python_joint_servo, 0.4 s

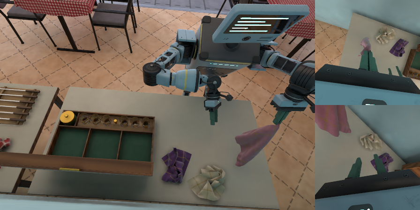R joints 130 38 -85 124 57 -80 31, 540 -91 247, 71 19 -67, 63 -58 51, 37. L joints 146 19 -77 71 88 -105 56, 598 115 412, 40 2 -92, 7 -100 1, 2. Torso joints 372. Base. Camera 918 -418 1022, -50 3 -86, -5 100 6
right.servo_j([2.262, 0.663, -1.479, 2.167, 1.003, -1.404, 0.538])
right.gripper.move(0.037)
left.servo_j([2.551, 0.323, -1.347, 1.243, 1.530, -1.835, 0.985])
left.gripper.move(0.002)
torso.move(0.372)
base.move(0.000, 0.000, 0.000)

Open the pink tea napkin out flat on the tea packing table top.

right.servo_j([2.211, 0.658, -1.482, 2.239, 0.890, -1.425, 0.707])
left.servo_j([2.578, 0.306, -1.365, 1.210, 1.551, -1.845, 1.249])
left.gripper.move(0.000)
torso.move(0.371)
